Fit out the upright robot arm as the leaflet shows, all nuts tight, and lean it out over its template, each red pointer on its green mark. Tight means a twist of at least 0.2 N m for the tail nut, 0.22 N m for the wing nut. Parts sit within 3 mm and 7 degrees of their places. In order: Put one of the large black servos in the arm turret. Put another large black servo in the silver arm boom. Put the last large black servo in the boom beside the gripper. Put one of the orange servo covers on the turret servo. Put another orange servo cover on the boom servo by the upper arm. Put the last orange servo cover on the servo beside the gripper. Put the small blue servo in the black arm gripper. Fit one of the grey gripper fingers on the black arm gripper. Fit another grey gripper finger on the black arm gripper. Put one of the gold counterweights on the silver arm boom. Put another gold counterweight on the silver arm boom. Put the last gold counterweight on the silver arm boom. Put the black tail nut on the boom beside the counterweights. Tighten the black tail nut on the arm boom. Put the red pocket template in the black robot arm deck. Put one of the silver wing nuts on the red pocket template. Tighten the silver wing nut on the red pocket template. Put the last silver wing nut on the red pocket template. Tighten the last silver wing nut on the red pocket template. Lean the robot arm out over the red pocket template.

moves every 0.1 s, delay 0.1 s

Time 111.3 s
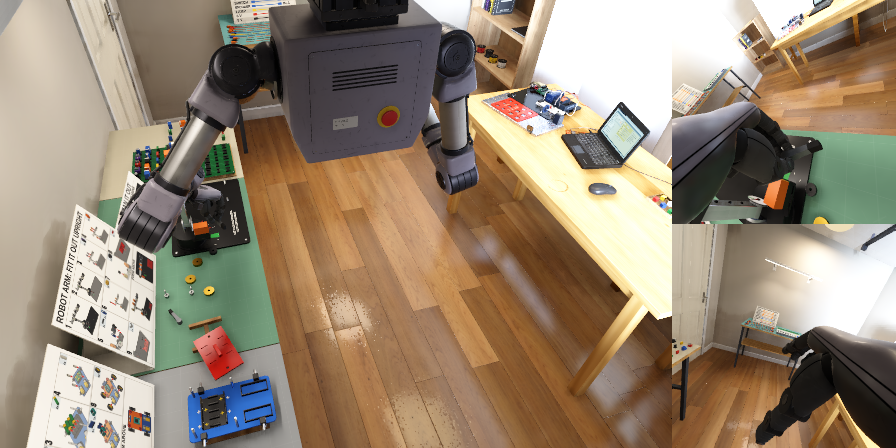C544 R541680598462586534496462592096t515488623i526605624m505606625r484606622l460602603e580691492 L407744508500600499454499411005t514461623i521441625m505442624r488457556l472460551e409667414

L495474559501452501500
L491474558501452502500
L487475557500452502500
L482474555500452501500
L475473552500452501500
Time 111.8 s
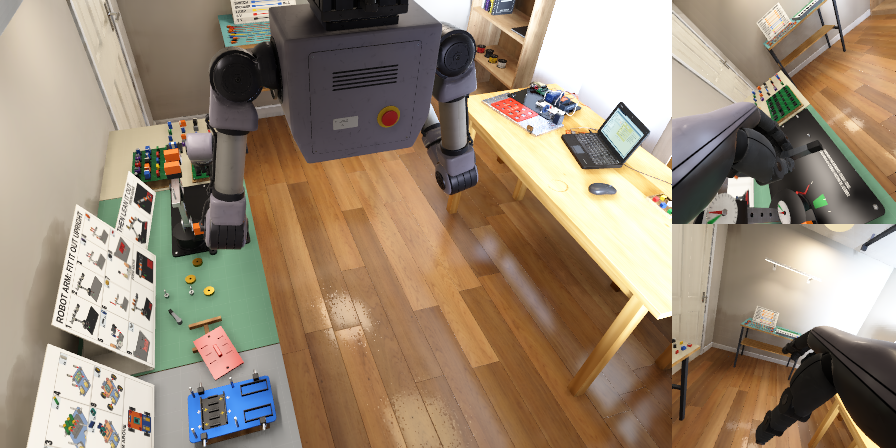C544 R541680598462586534497462592096t515488623i526605624m505606625r484606622l460602603e580691492 L403730538501600500537499407005t514461623i522441625m505442624r488457556l472460551e440691440

L467474548500452502500
L461474545499452502500
L455475540499453501500
L450475535500455501500
L449480527500458502500
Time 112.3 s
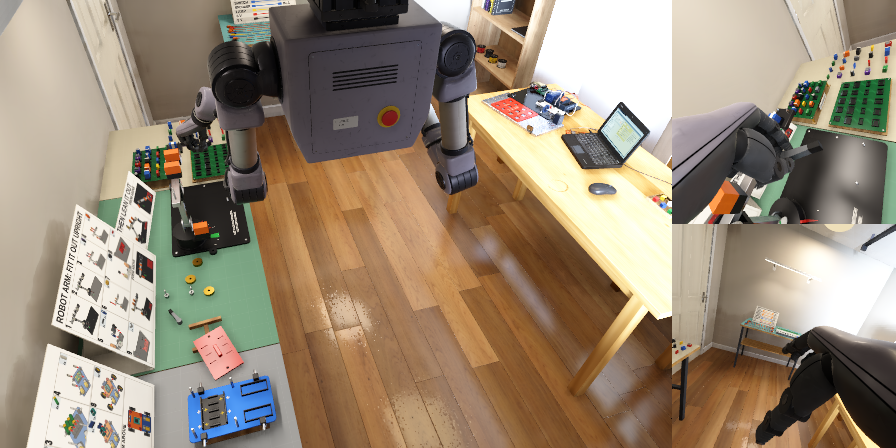C544 R541680598462586534497462592096t515488623i526605624m505606625r484606622l460602603e580691492 L385717562501600500595499468005t514461623i522441625m505442624r488457556l472460551e441690482

L451486520499462501500
L460495513499468501500
L469500509500474501500
L481506505500484501500
L490507503500492501500t504480492l500499500
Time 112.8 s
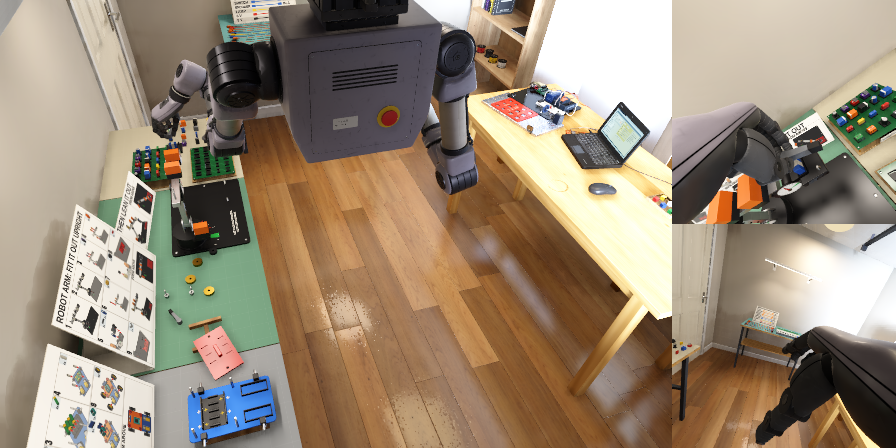C544 R541680598462586534496462592096t515488623i526605624m505606625r484606622l460602603e580691492 L362712571500600500595499532005t514461623i522441625m505442624r488457556l472460551e426673508

L496507501
L498503501500499500500
L499501501
L499501501
L500501500
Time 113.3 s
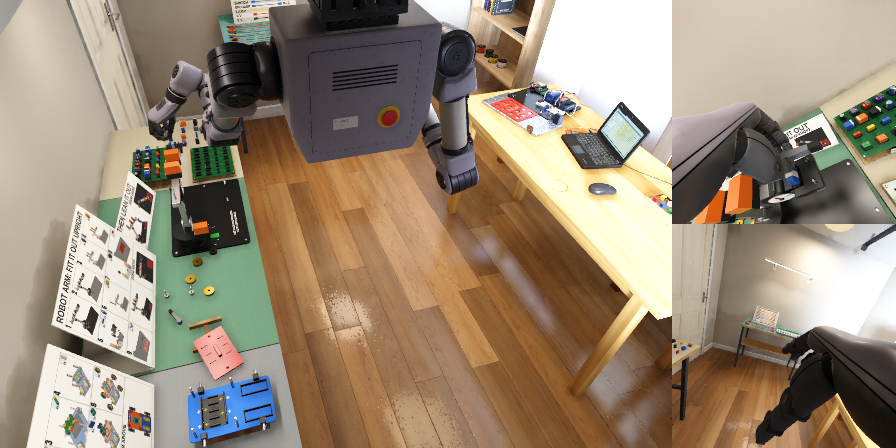C544 R541680598462586534496462592096t515488623i526605624m505606625r484606622l460602603e580691492 L359714572500600500592500539005t515461623i522441625m505442624r488457556l472460551e424670512

hold
hold
L500501501500499500500
L499502503500497501500
L499503505500496501500
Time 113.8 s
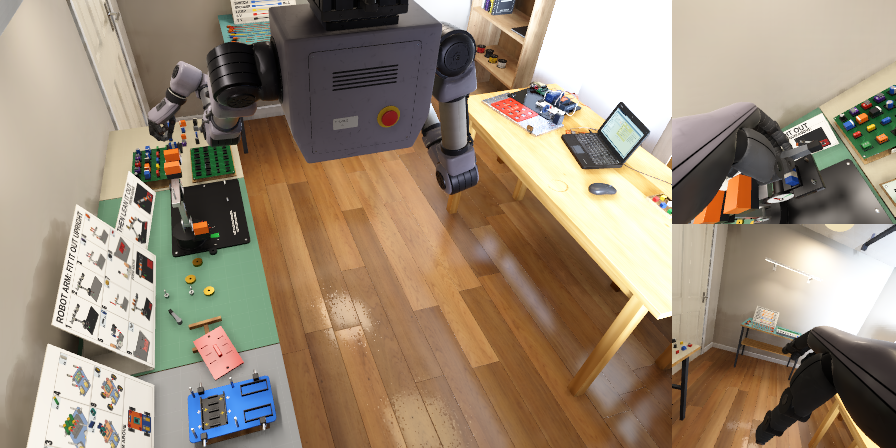C544 R541680598462586534496462592096t515488623i526605624m505606625r484606622l460602603e580691492 L359715573500600500592500540005t515461623i522441625m505442624r488457556l472460551e424670512

L499503505500496501500
L498503505500497501500
L498503505500497501500
L499502505500496501500
L499503504
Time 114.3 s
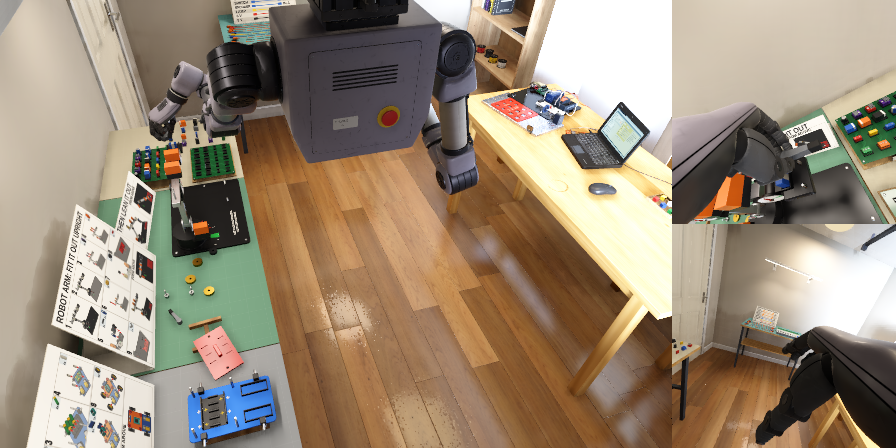C544 R541680598462586534496462592096t515488623i526605624m505606625r484606622l460602603e580691492 L358717575498600500589502546005t515461623i522441625m505442624r488457556l472460551e424665516

L499504503
L500506501
L501506501
L500505501
L500505501
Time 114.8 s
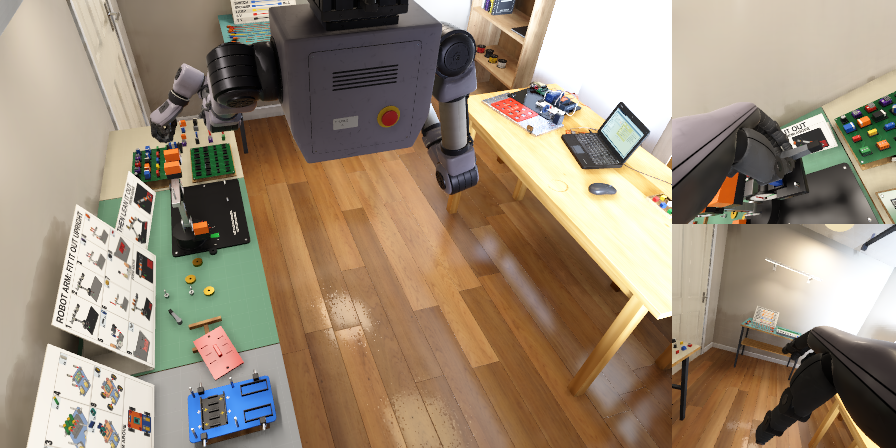C544 R541680598462586534496462592096t515488623i526605624m505606625r484606622l460602603e580691492 L358719576498600500588502547005t515461623i522441625m505442624r488457556l472460551e424663519

L500505500
L500506500
L500506500
L500500500
hold
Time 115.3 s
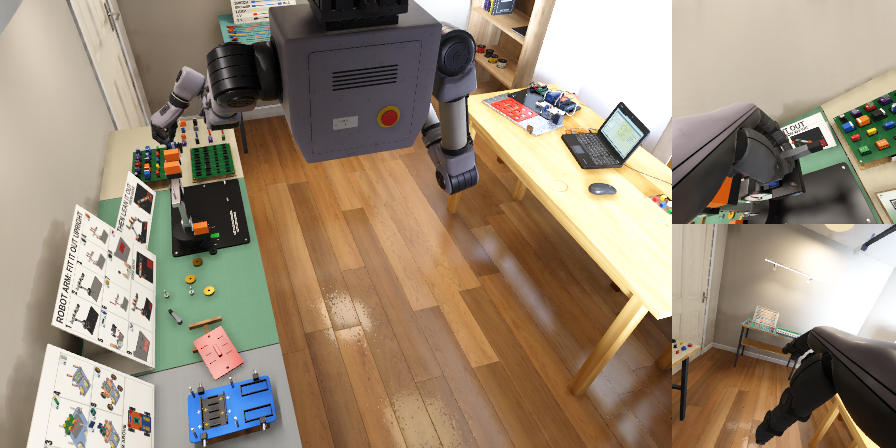C544 R541680598462586534496462592096t515488623i526605624m505606625r484606622l460602603e580691492 L357721577497600500588502547005t515461623i522441625m505442624r488457556l472460551e424662520

hold
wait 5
L499500501
L499501501
L499501500
hold
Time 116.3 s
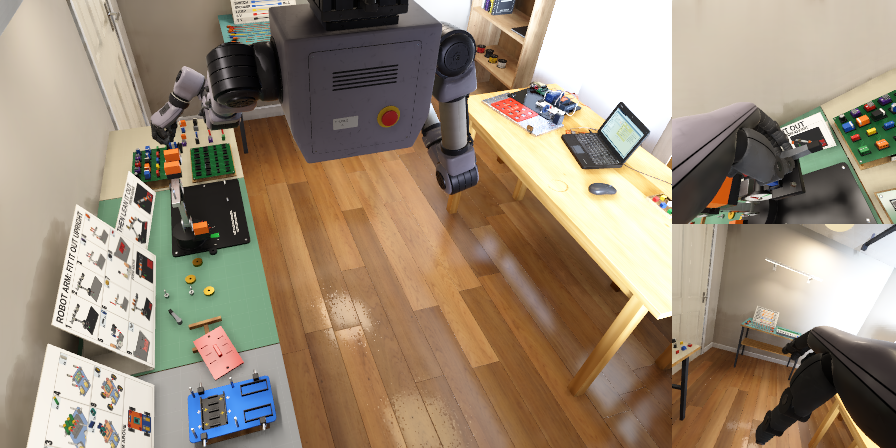C544 R541680598462586534496462592096t515488623i526605624m505606625r484606622l460602603e580691492 L357721577498600500588502547005t515461623i522441625m505442624r488457556l472460551e423662520

L500501498
L501501498
L502502499
L502501500
L501499501
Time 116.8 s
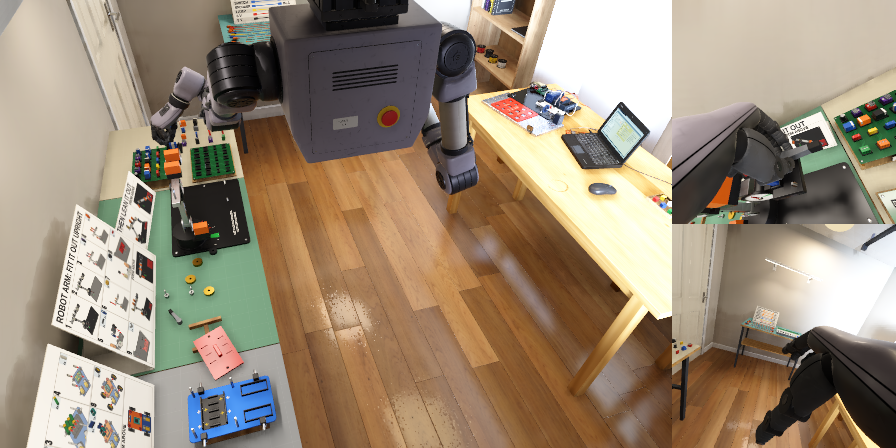C544 R541680598462586534496462592096t515488623i526605624m505606625r484606622l460602603e580691492 L357722576498600500588502548005t515461623i522441625m505442624r488457556l472460551e424662519

L500500502
hold
hold
L500501501
hold
hold
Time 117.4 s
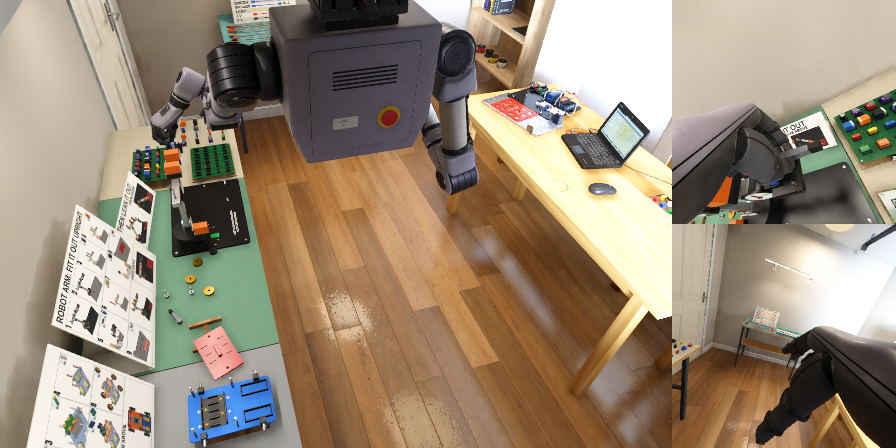C544 R541680598462586534496462592096t515488623i526605624m505606625r484606622l460602603e580691492 L357722576498600500588502548005t515461623i522441625m505442624r488457556l472460551e424662520

L500494501
L499488500
L500486497
L501487494
L502491493
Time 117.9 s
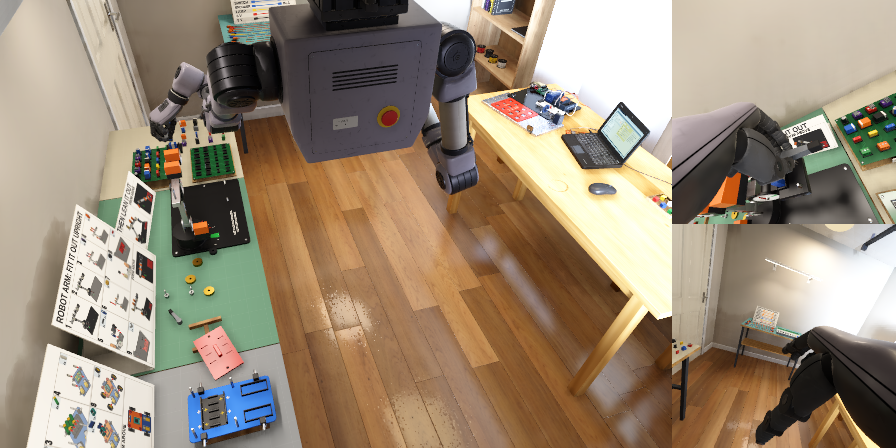C544 R541680598462586534496462592096t515488623i526605624m505606625r484606622l460602603e580691492 L358717576498600500588502547005t515461623i522441625m505442624r488457556l472460551e424663518

L501495494
L501498495
L501499497
L501500498500499499500
hold
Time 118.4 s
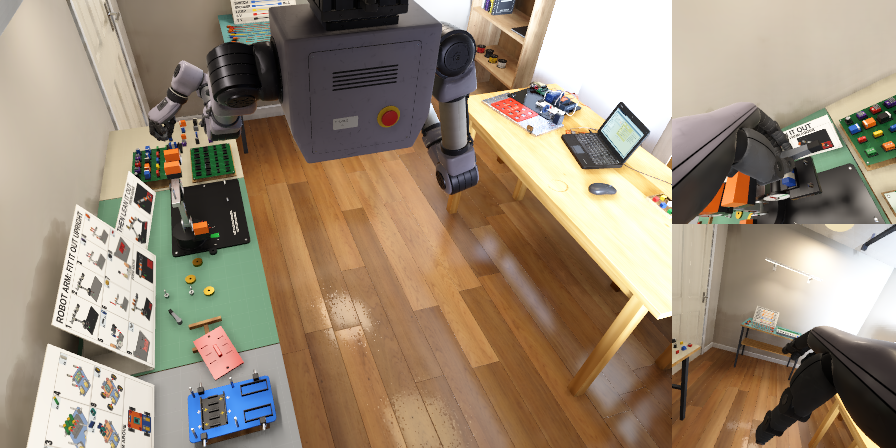C544 R541680598462586534496462592096t515488623i526605624m505606625r484606622l460602603e580691492 L358715573498600500588502548005t515461623i522441625m505442624r488457556l472460551e424667515

L500500500500500500500
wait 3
L500500501
L499502503
L499503505499499500500
L499503505
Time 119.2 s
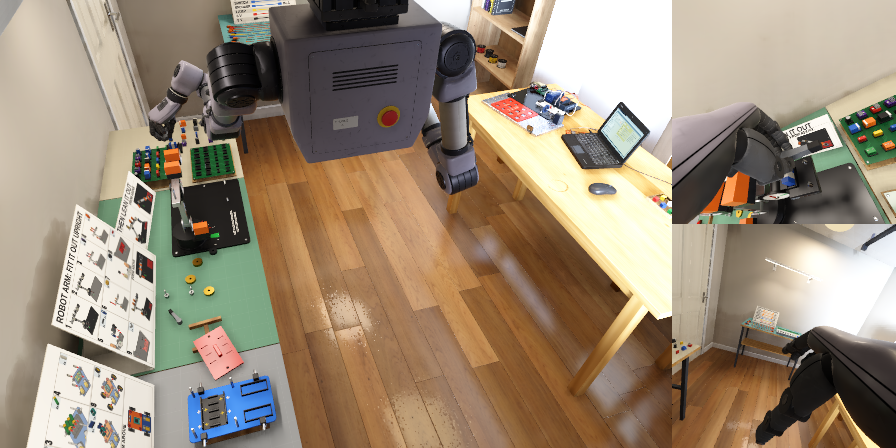C544 R541680598462586534496462592096t515488623i526605624m505606625r484606622l460602603e580691492 L358716574498600500588502548005t515461623i522441625m505442624r488457556l472460551e424666515

L499503506499499500500
L499503505499499500500t502481492i499513495
L500504504
L500505502
L500506500
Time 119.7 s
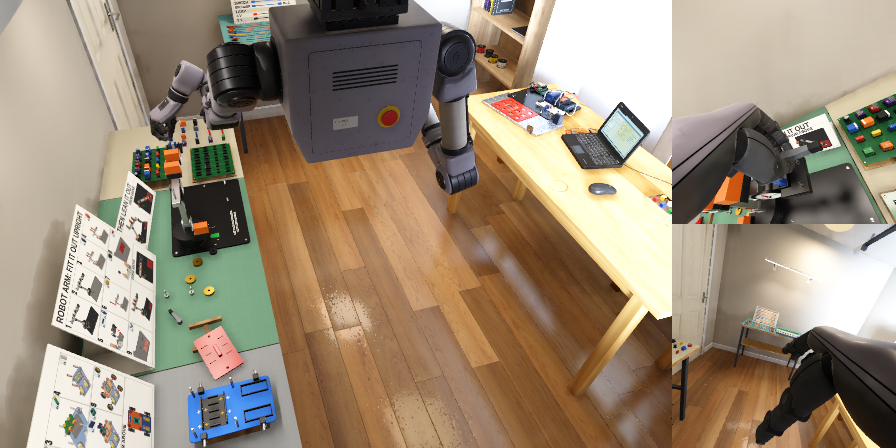C544 R541680598462586534496462592096t515488623i526605624m505606625r484606622l460602603e580691492 L358717576498600498587502549005t514461623i522441625m505442624r488457556l472460551e423661520

L499505500
L499506500
L500506501
L500505500
L500505500
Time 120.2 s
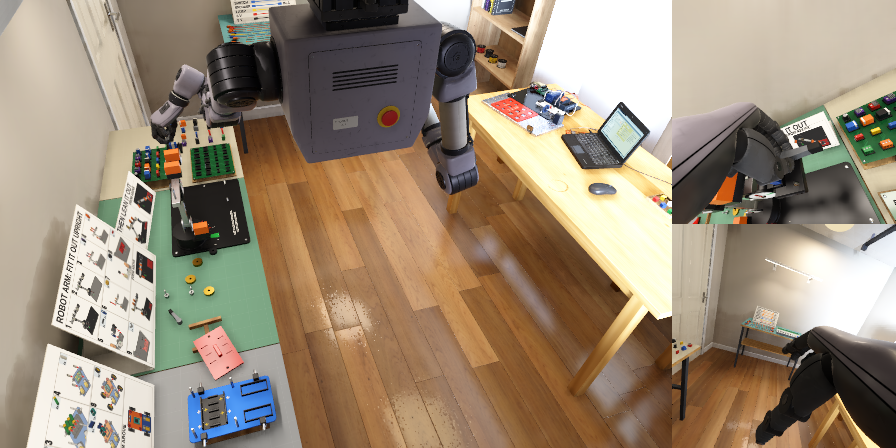C544 R541680598462586534496462592096t515488623i526605624m505606625r484606622l460602603e580691492 L358721576498600498587502549005t514461623i522441625m505442624r488457556l472460551e423660521

L499506499
L500506500
L500506500
L500504500
L500502500
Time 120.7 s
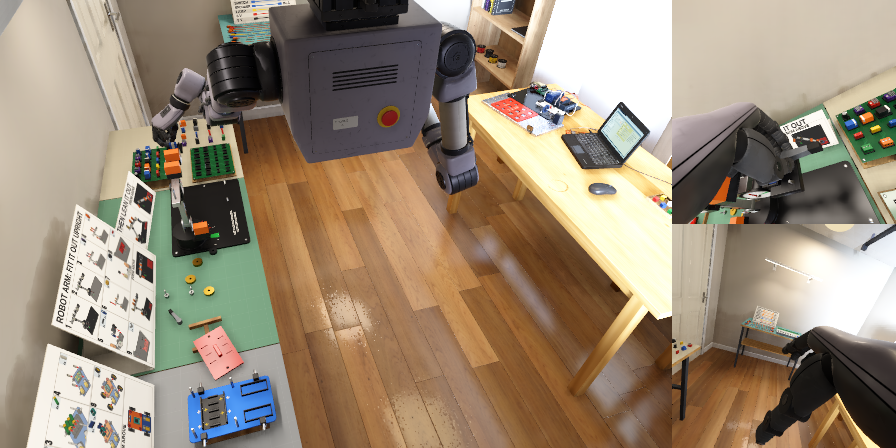C544 R541680598462586534496462592096t515488623i526605624m505606625r484606622l460602603e580691492 L358724576498600498587503549005t514461623i522441625m505442624r488457556l472460551e423659522

hold
hold
Lt502489497i499507498m500505498
Lt500499500i500501500m500501500
Lt500501500i500499500m500499500
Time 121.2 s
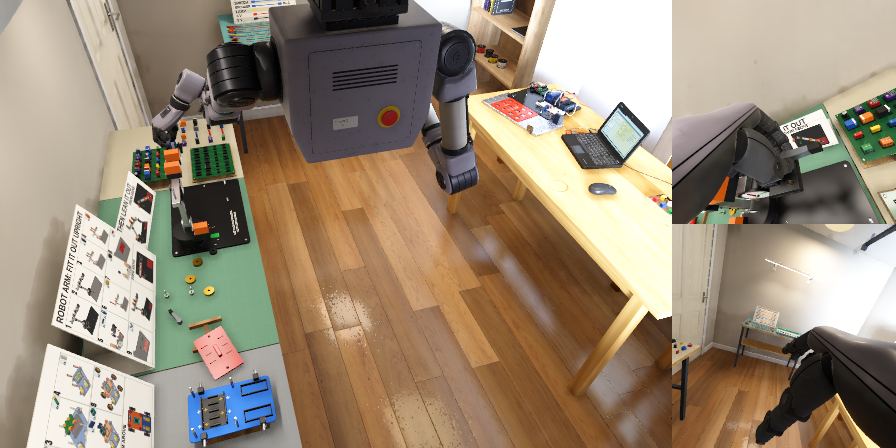C544 R541680598462586534496462592096t515488623i526605624m505606625r484606622l460602603e580691492 L357724576498600498587502549005t514461623i522441625m505442624r488457556l472460551e423659522

hold
Lt500501499i500499499m500499499
Lt500501500i500499500
Lt500502500i500498500m500498500
hold
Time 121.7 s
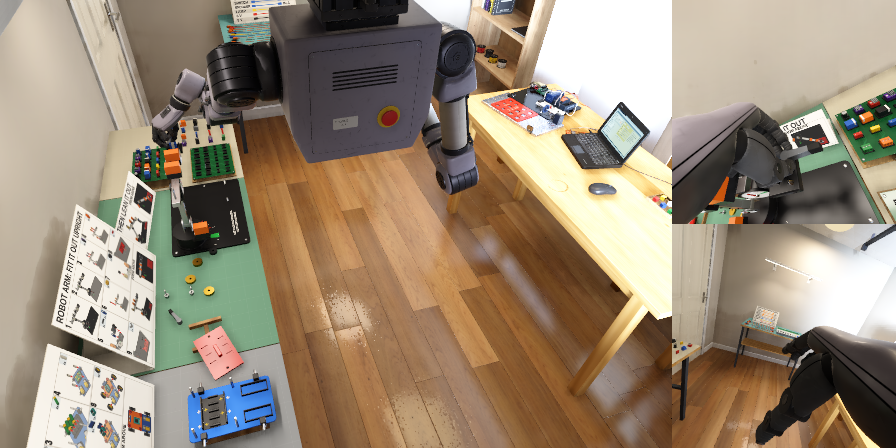C544 R541680598462586534496462592096t515488623i526605624m505606625r484606622l460602603e580691492 L358724576498600498587502549009t514463623i522439625m505440624r488457556l472460551e423659522

L501497500t500502500m500499500
L501489499i500501500
L498479495t500505500i500498500m500497500r500500501l500500501
L492471484t501509501i501493500m500493501r500501505l500501504
L487472468500499500500t501509501i501494500r500503506l500501504
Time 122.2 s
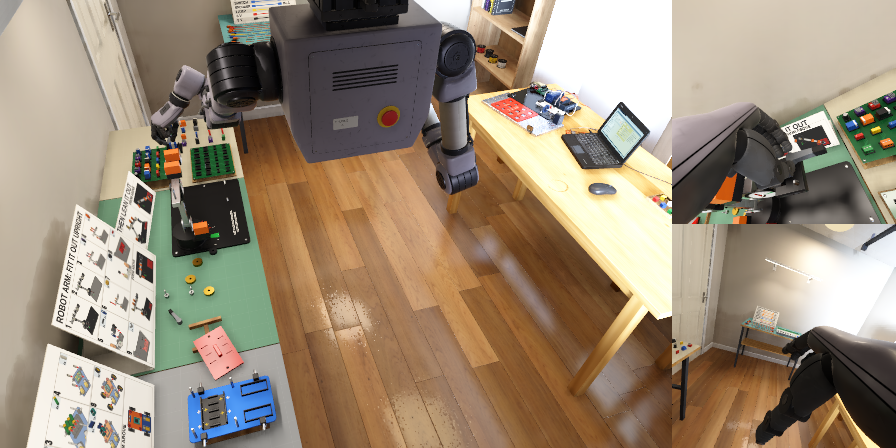C544 R541680598462586534496462592096t515488623i526605624m505606625r484606622l460602603e580691492 L358719576498600498587502549013t514466623i522438625m505438624r488457556l472460551e423662519

L486480451500498500500r500502507l500501504
L487490441499498500500i500499500r500501505l500501504
L489497435499497499500m500499500r500500504
L493504437500497499500t500501500l500501503
L496509437500497499500l500501502
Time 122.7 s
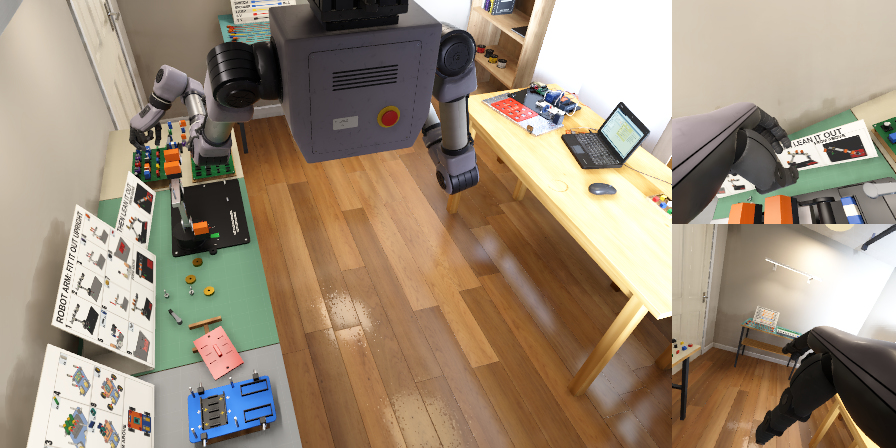C544 R541680598462586534496462592096t515488623i526605624m505606625r484606622l460602603e580691492 L351710550498600499585502552029t515475624i522431625m505431625r489460565l473461558e417677496

L500513437500497500500
L503515437500497500500
L506518438499497499500
L508520442499496499500
L511522442500496499500
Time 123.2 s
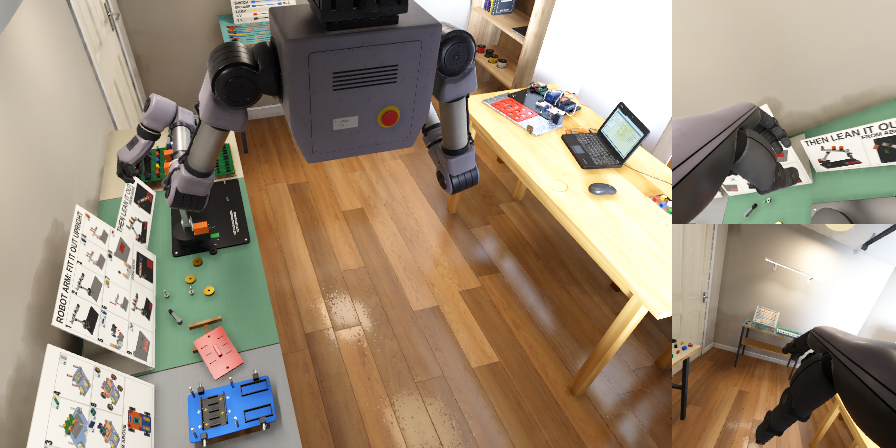C544 R541680598462586534496462592096t515488623i526605624m505606625r484606622l460602603e580691492 L352717517498600499583502556029t515475624i522431625m505431625r489460566l473462560e410683459

L514525443500497499500
L515526444500497499500
L518526446500496499500
L520526445500496500500
L523528446500497499500
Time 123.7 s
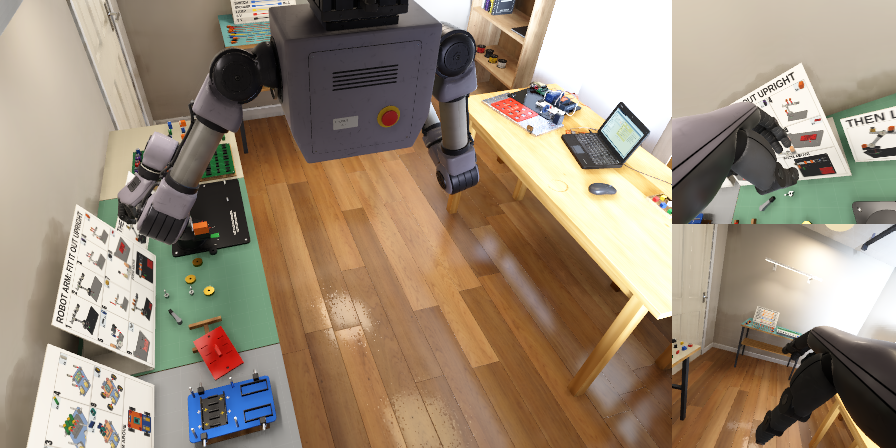C544 R541680598462586534496462592096t515488623i526605624m505606625r484606622l460602603e580691492 L360730487499600499579501562030t515475624i522431625m505431625r489460566l473462560e408674426

L524531447500497499500
L525533450501496499500
L527534451500496500500
L529536452500496500500
L529535457500496500500
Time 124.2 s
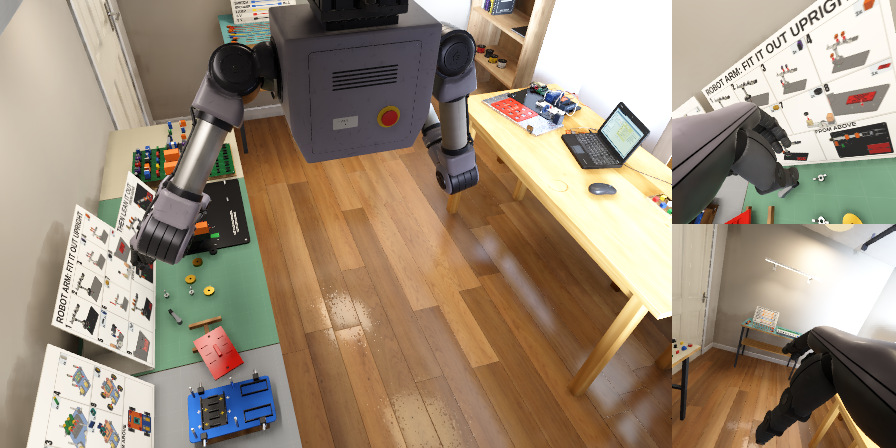C544 R541680598462586534496462592096t515488623i526605624m505606625r484606622l460602603e580691492 L374747459499600500574501567030t515475624i522431625m505431625r489460566l473462560e419667405

L527534462500497500500
L522530469501497500500
L518526475501497499500
L514520481
L509513489500498500500
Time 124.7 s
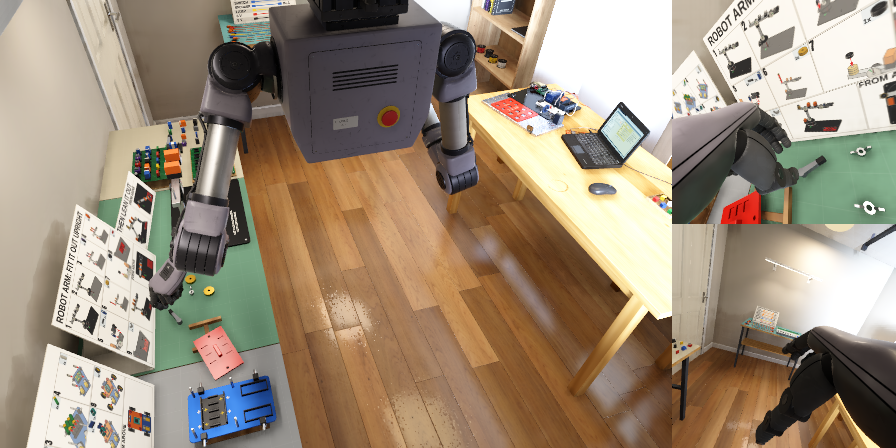C544 R541680598462586534496462592096t515488623i526605624m505606625r484606622l460602603e580691492 L387764441500600500570500571030t515475624i522431625m505431625r489460566l473462560e436668400

L504508494
L502505497
hold
L501501499
hold
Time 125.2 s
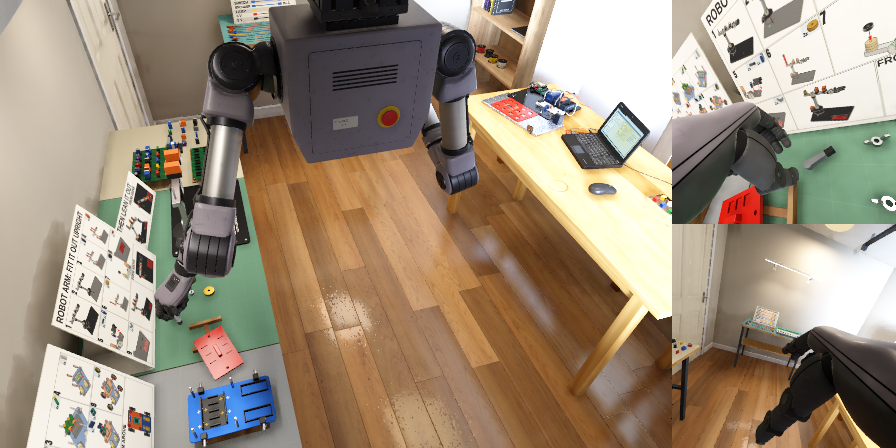C544 R541680598462586534496462592096t515488623i526605624m505606625r484606622l460602603e580691492 L390768437500600501569500572030t515475624i522431625m505431625r489460566l473462560e440669400

hold
hold
L497508501
L495516502
L496521504500499500500
L497522503
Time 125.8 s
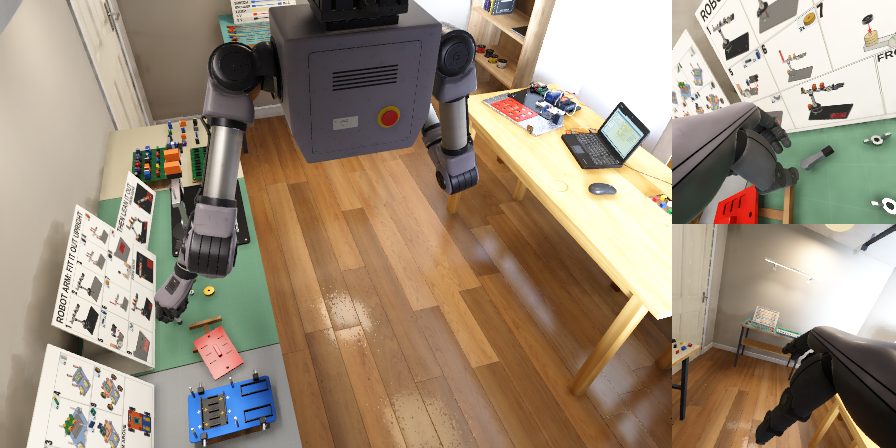C544 R541680598462586534496462592096t515488623i526605624m505606625r484606622l460602603e580691492 L389772437500600500569500572030t515475624i522431625m505431625r489460566l473462560e440671402

L498520502
L499517501t500499500m500502500
L500512500t501500500i500499500m500501500
L501508500t501493499i500502500m500503499l500500499
L500504500t500499500i500500501m500501500l500501500
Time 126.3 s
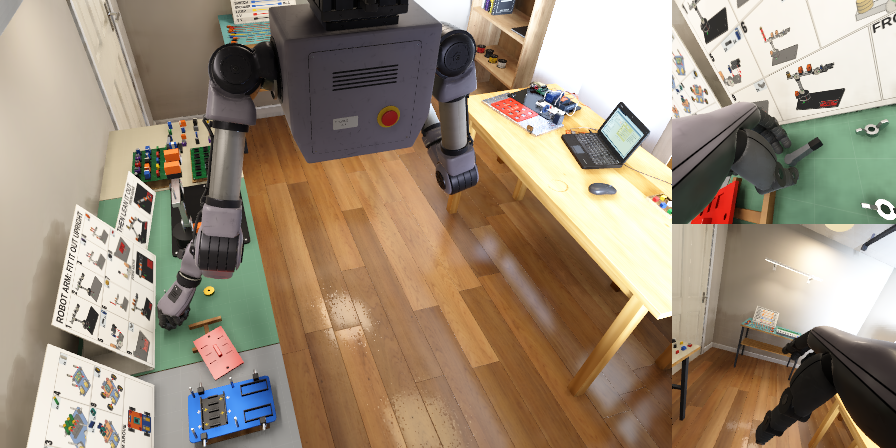C544 R541680598462586534496462592096t515488623i526605624m505606625r484606622l460602603e580691492 L388782438500600500568500573029t515475624i522431625m505432625r489460566l473462560e441677409

Lt500501500l500501500
Lt500493498i500504499m500504499r500500499l500500499
Lt500500501i500502499m500501500r500500501l500499500
Lt500498501i500505500m500504501
Lt500500501m500503501r500500501l500500501
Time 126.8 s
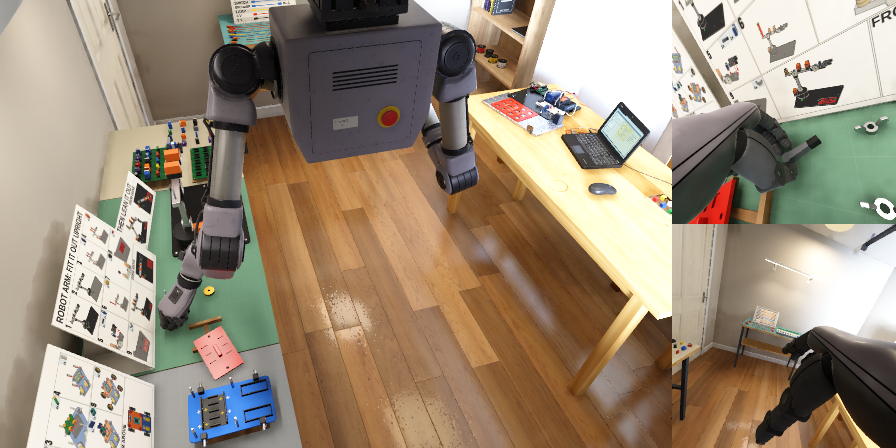C544 R541680598462586534496462592096t515488623i526605624m505606625r484606622l460602603e580691492 L388783438500600500568500573020t515469623i522434625m505435624r489460565l473463559e441678410

Lt500496500m500505500
Lt500495500i500505500m500506500
Li499505500m500505500
Lt500496500i499506500m500504500
Li500503500m500501500
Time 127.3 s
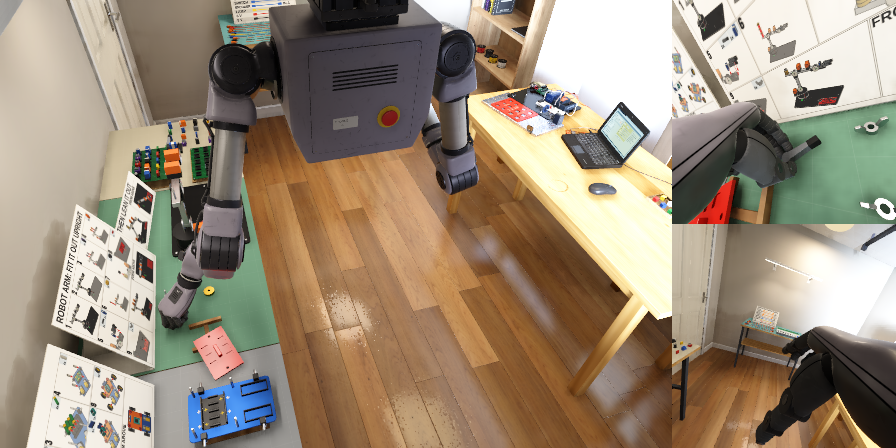C544 R541680598462586534496462592096t515488623i526605624m505606625r484606622l460602603e580691492 L388783438500600500568500573011t515467624i522440626m505441626r489460566l473462560e441678410

Lt501490497i500504498m500505498r500500499l500500499
Lt502481493i499508496m500509495r500500497l500500497
Lt502478491i499510496m500511494
Li499510496r500500497
Lt502479491i499511496m500511495r500500497l500500498
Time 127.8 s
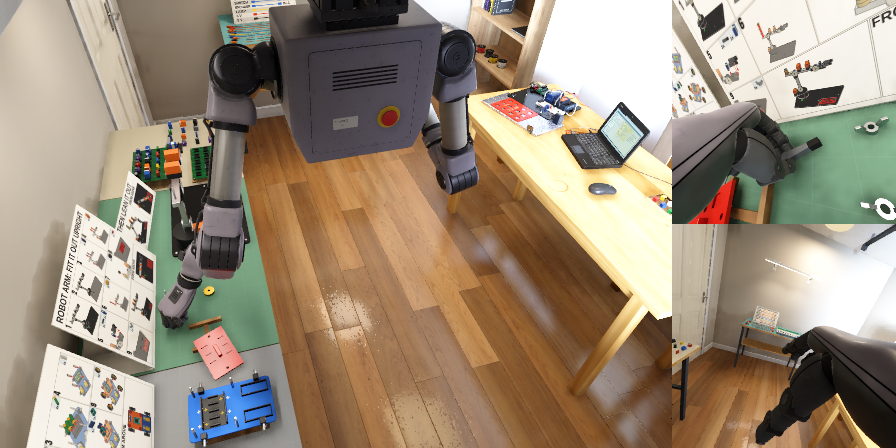C544 R541680598462586534496462592096t515488623i526605624m505606625r484606622l460602603e580691492 L388783438500600500568500573006t515463624i521442625m505444625r489460564l473462557e441678410

Li499512495r500500497l500500498
Lm500511494r500500497l500500498
L500499500r500500497l500500498
L500492500
L500482500499501500500r500499497l500499498
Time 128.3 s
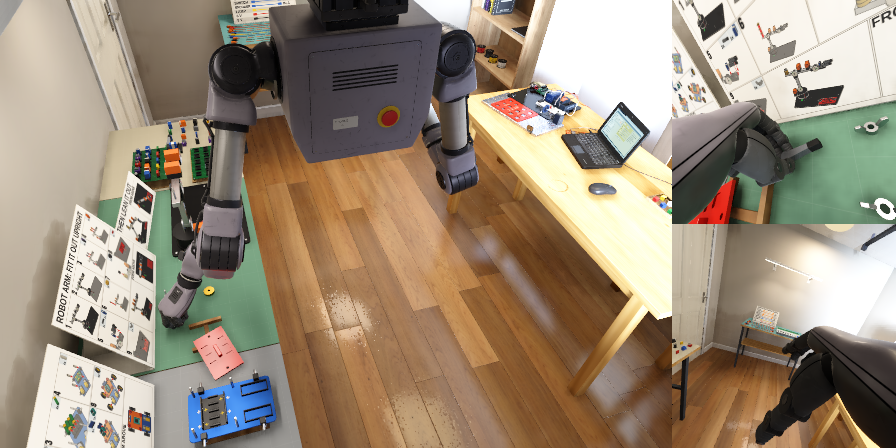C544 R541680598462586534496462592096t515488623i526605624m505606625r484606622l460602603e580691492 L388782438500600500568500573005t515463623i521442625m505444625r489460559l473462555e441678410

L500470506499503500500
L499462514500504500500
L492456524500505500500r500499499l500499498
L485451531500505500500
L479451536500505500500
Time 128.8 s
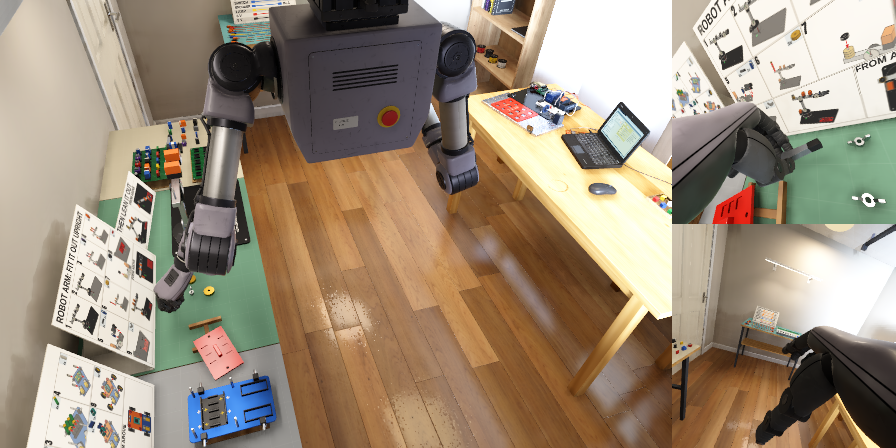C544 R541680598462586534496462592096t515488623i526605624m505606625r484606622l460602603e580691492 L387766443500600500572500569005t515463623i521442625m505444625r488459556l473461552e438671403

L477456537500504499500
L474458542500504499500
L472460545500505500500
L473463546500505500500
L474467545500504500500
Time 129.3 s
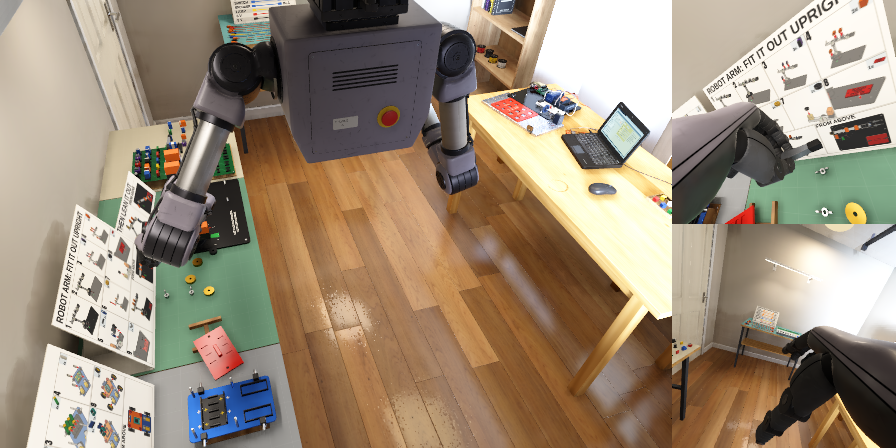C544 R541680598462586534496462592096t515488623i526605624m505606625r484606622l460602603e580691492 L374742464500600500578500563005t515463623i521442625m505444625r488458556l472461551e418667406

L473468547500504500500
L474470549500504500500
L477473550500504500500
L480476552500504500500
L484477556500504500500
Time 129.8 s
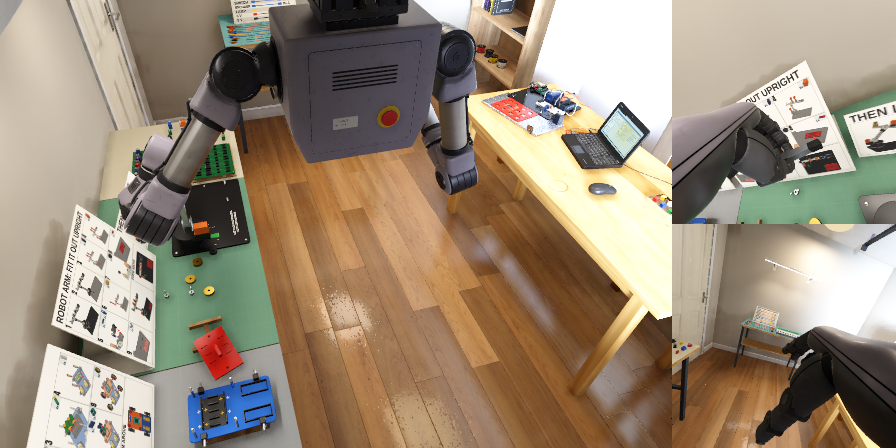C544 R541680598462586534496462592096t515488623i526605624m505606625r484606622l460602603e580691492 L360726489501600500582500557005t515463623i521442625m505444625r488458556l472461551e404671425

L487478559500504501500
L490481557500503501500
L492482558500503501500
L495484559500504501500
L499486560500504501500
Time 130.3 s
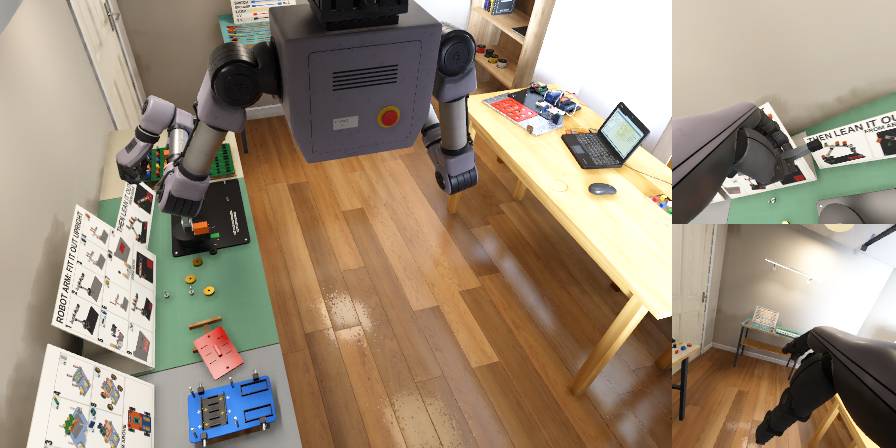C544 R541680598462586534497462592096t515488623i526605624m505606625r484606622l460602603e580691492 L353715519501600500586500552005t515463623i521442625m505444625r488458556l472461551e409682460

L504488560500504501500
L509490562500504500500
L514494562501504500500
L517497558501503501500
L520502552500503501500
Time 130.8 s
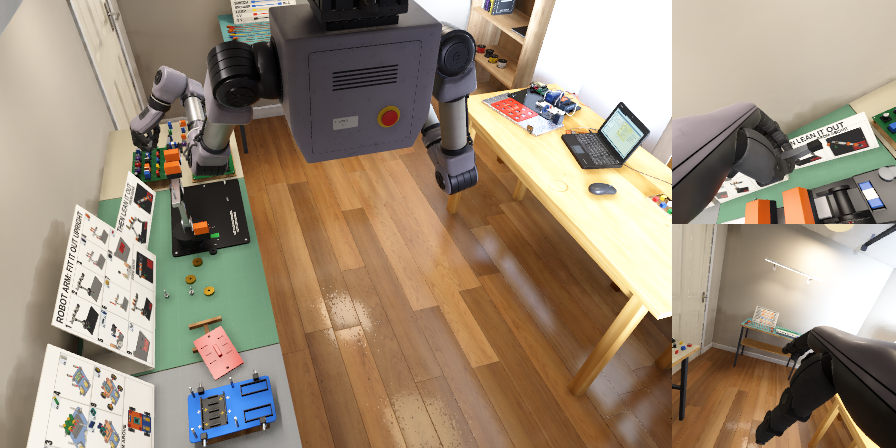C544 R541680598462586534497462592096t515488623i526605624m505606625r484606622l460602603e580691492 L355708552501600499589499545005t515463623i521442625m505444624r488458556l472461551e418679495

L521505545500503501500
L519510536501503500500t504480492m500510495r500499500l500499500
L515513526501502500500
L508513513
L504511506501501500500
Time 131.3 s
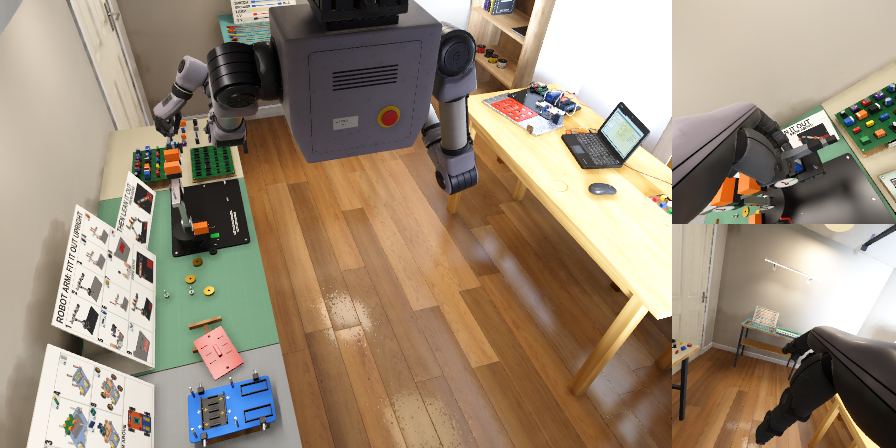C544 R541680598462586534496462592096t515488623i526605624m505606625r484606622l460602603e580691492 L365712574501600499591500541005t516463623i521442625m505444624r488457556l472460551e427670513

L501508502
L501505501
hold
hold
hold
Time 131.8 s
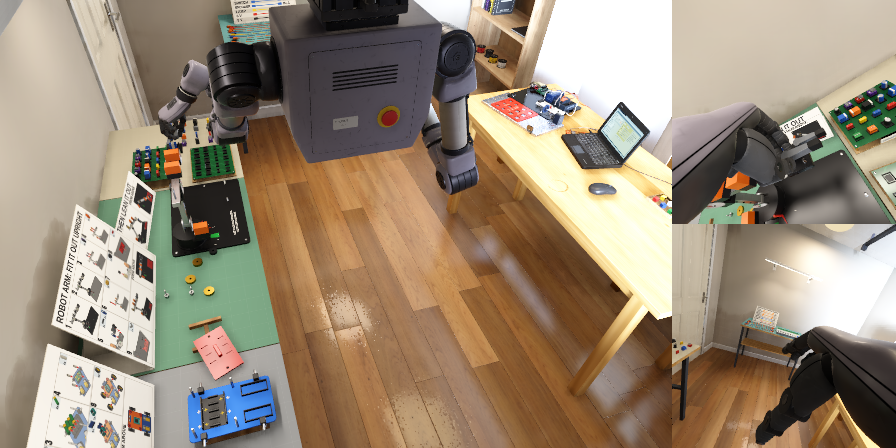C544 R541680598462586534496462592096t515488623i526605624m505606625r484606622l460602603e580691492 L366716576501600500592500540005t516463623i521442625m505444624r488457556l472460551e428670514

L499501501499500500500
L499502503
L499503504498499501500
L499503505498499501500
L499503505498499500500
L499503505498499500500
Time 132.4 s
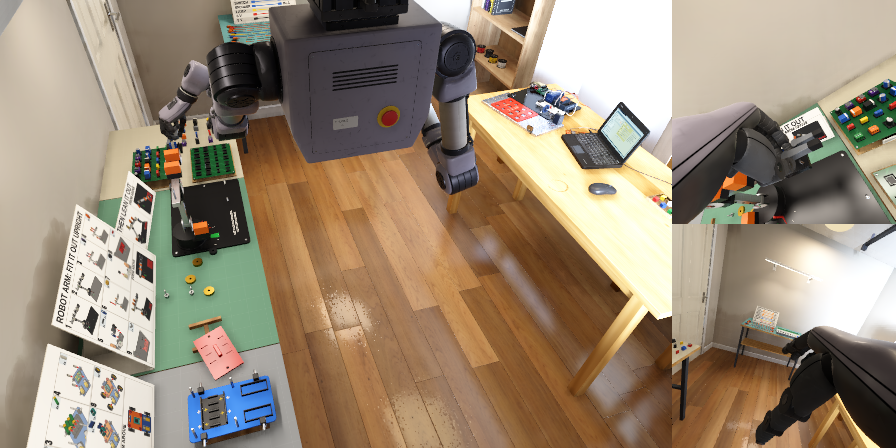C544 R541680598462586534496462592096t515488623i526605624m505606625r484606622l460602603e580691492 L365717577500600497591501541005t516463623i521442625m505444624r488457556l472460551e428667517

L500504503
L500505501
L500506500
L500506500
L500505501
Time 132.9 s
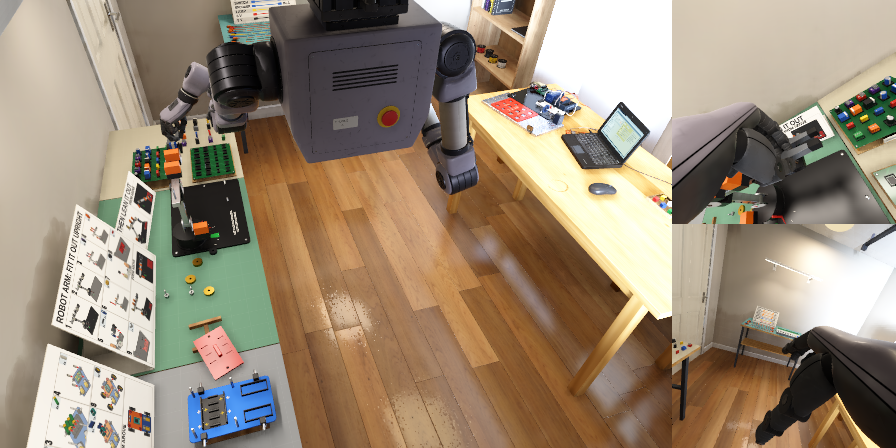C544 R541680598462586534496462592096t515488623i526605624m505606625r484606622l460602603e580691492 L365719578500600495591502542005t516463623i521442625m505445624r488457556l472460551e428664520

L500506500
L500506500t502480491i499513495
L500506500
L500506501
L500506501
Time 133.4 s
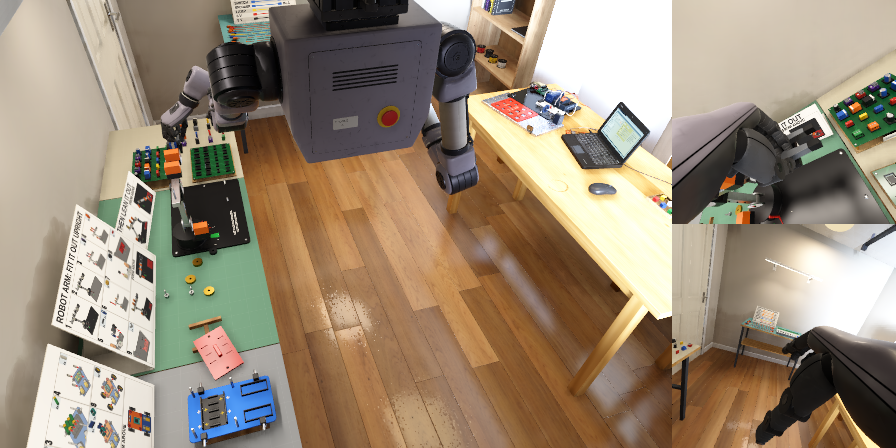C544 R541680598462586534496462592096t515488623i526605624m505606625r484606622l460602603e580691492 L365722578500600495591502542004t516462623i521442625m505444624r488457556l472460551e428663520

L500506500
hold
L500500500
hold
hold
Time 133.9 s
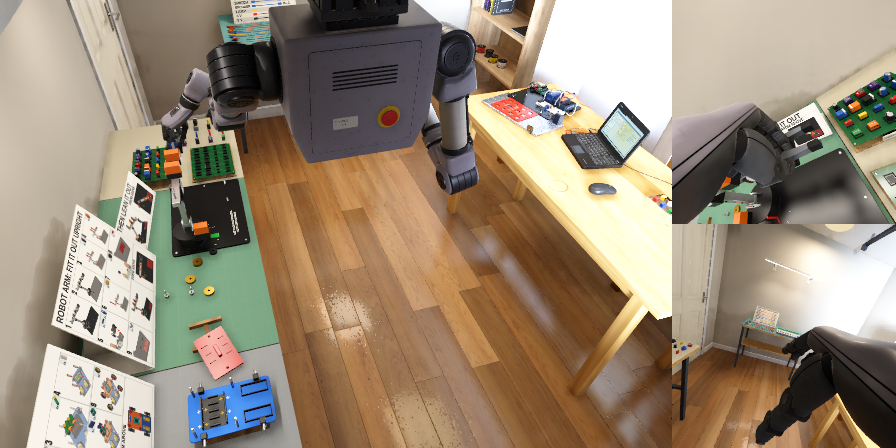C544 R541680598462586534496462592096t515488623i526605624m505606625r484606622l460602603e580691492 L365724578500600495591502542004t515462623i521442625m505444624r488457556l472460551e428663520

hold
hold
hold
Lt501486495i499509497m500507497
Lt500496499i500503499m500502499
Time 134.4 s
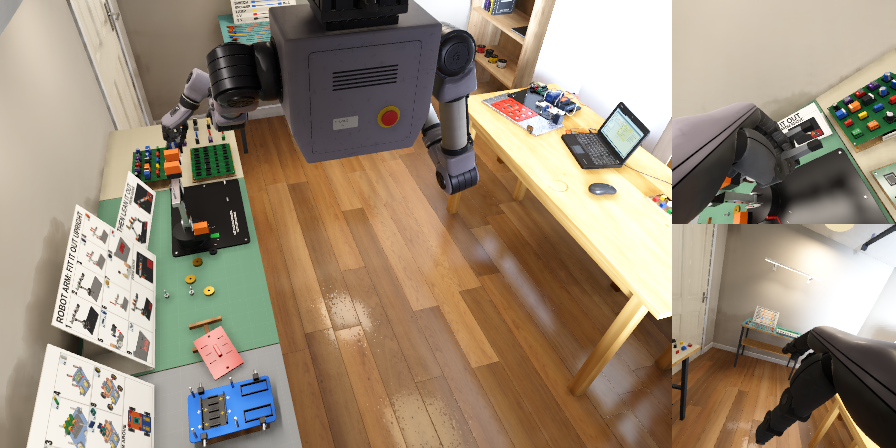C544 R541680598462586534496462592096t515488623i526605624m505606625r484606622l460602603e580691492 L365724578500600495591502542005t515463623i521442625m505444624r488457556l472460551e428663520

Lt500501500i500499500m500499500
L500500501
Li500499500m500499500
Lt500500499i500499500
Lt500501500i500498500m500498500
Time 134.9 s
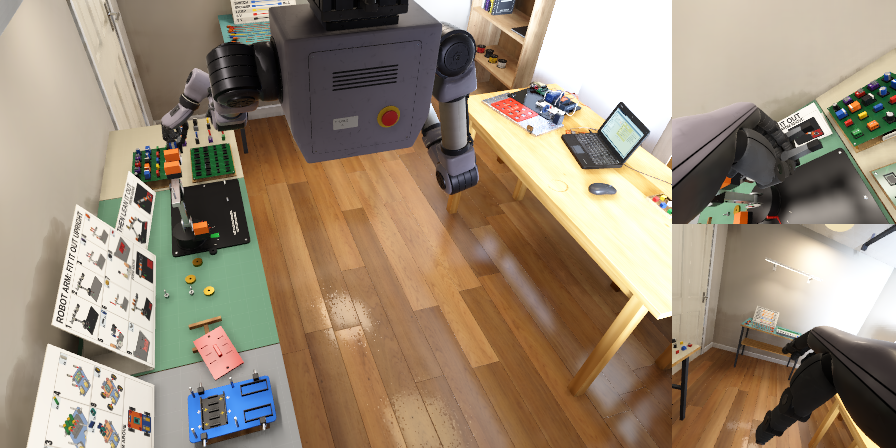C544 R541680598462586534496462592096t515488623i526605624m505606625r484606622l460602603e580691492 L365724578500600495591502542008t515465623i522440625m505443625r488457556l472460551e428663521

Lt500502500i500498500
L500498500i500498500m500498499
L500490500t501500500
L500482499500501500500t500499500i500501500
L500474495500508500500t500499500m500501500
L501473490500514499500t500501501i500501500m500498501r500502504l500502504
